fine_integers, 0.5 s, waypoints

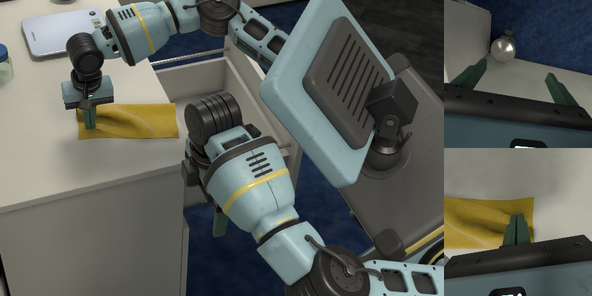R 557 -546 839, 1 0 -100, 100 -7 1, 1. L 465 -42 1069, 0 0 -100, 0 100 0, 110. Camera 813 730 2064, -30 -64 -71, -93 37 6
55657,-54591,83926,22878,21425,67,118,46498,-4189,106922,-38,31409,-7,11000

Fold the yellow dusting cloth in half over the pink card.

55854,-54207,84891,22557,21754,71,0,46479,-4178,106935,-37,31407,-8,11000
